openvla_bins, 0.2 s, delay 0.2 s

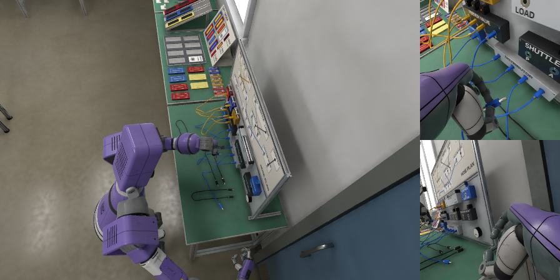R 145 562 1382, -30 -46 84, 76 -65 -8, 12, tips 18 28 106, 18 66 108, 6 43 74, -10 40 66. L 36 86 1620, 16 72 68, -7 69 -72, 1, tips 18 -35 106, 20 -55 108, 7 -46 63, -10 -43 55. Base. Camera 1576, 8 -52 -85

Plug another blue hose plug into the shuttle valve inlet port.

128 128 128 128 128 128 32 128 128 128 128 128 128 128 128 128 128 128 128 150 118 139 123 118 110 0 128 125 126 128 130 126 128 128 128 128 128 128 128 128 128
